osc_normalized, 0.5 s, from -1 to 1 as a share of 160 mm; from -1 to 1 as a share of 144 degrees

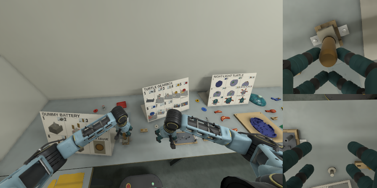R 332 -163 147, 0 0 -100, 0 100 0, 48, tips 19 -32 131, 19 32 131, -19 32 131, -19 -32 131. L 402 83 104, 0 -1 -100, 35 94 -1, 16, tips 19 14 131, 19 -18 131, -19 -8 128, -19 4 128. Base. Camera 134 -7 741, 70 -5 -72, -8 -100 0

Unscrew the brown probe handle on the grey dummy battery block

[0.000, 0.000, 0.000, 0.000, 0.000, 0.000, 0.13, 0.000, 0.000, 0.000, 0.000, 0.000, 0.000, 0.000, 0.000, 0.000, 0.000, 0.000, 0.000, -0.048, 0.102, -0.003, -0.002, 0.003, 0.424, 0.97, -0.002, 0.015, 0.002, 0.000, -0.019, 0.006, 0.000, -0.016, 0.008, 0.000, 0.020, 0.008, 0.000, 0.000, 0.000]
